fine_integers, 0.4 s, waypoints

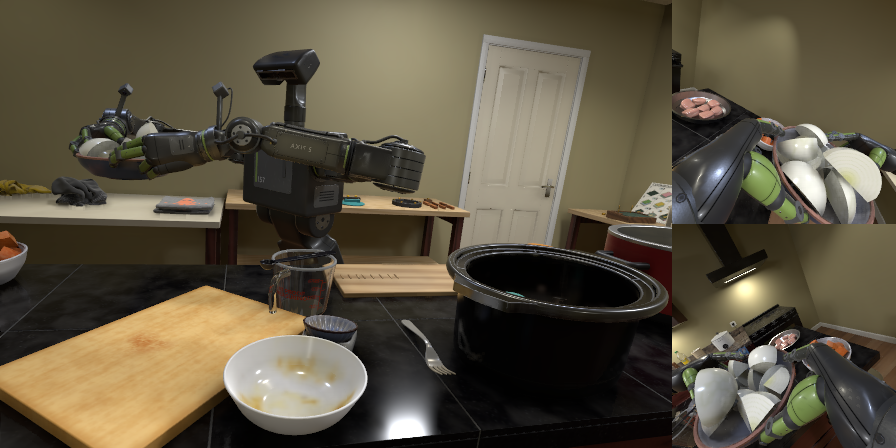R 508 -78 237, -5 89 -45, 100 8 5, 96, tips 14 -13 123, 24 103 125, 6 108 125, -10 40 66, -21 39 59. L 509 81 239, -1 -90 -44, -100 4 -6, 96, tips 14 16 121, 24 -104 124, 6 -107 125, -9 -40 66, -21 -39 60. Base. Camera 901 895 325, -76 -61 -22, -64 76 8
50822,-7757,23726,-14594,-16330,-9530,9600,1447,-1284,12273,2362,10258,12533,594,10793,12485,-1009,4037,6592,-2098,3882,5932,50924,8077,23892,14792,-16055,9861,9600,1416,1561,12095,2398,-10410,12438,630,-10693,12504,-947,-4019,6618,-2088,-3917,5954,0,0,0

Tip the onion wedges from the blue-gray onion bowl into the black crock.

50873,-7171,24109,-14698,-16130,-9694,8765,2692,1538,12735,2160,11184,12228,1093,9092,12688,-1014,4045,6533,-2063,3886,5947,50457,6993,24169,14465,-16282,9688,8897,1924,638,12398,2192,-9854,12558,1026,-7891,12506,-948,-4019,6617,-2067,-3919,5967,-1064,1068,490
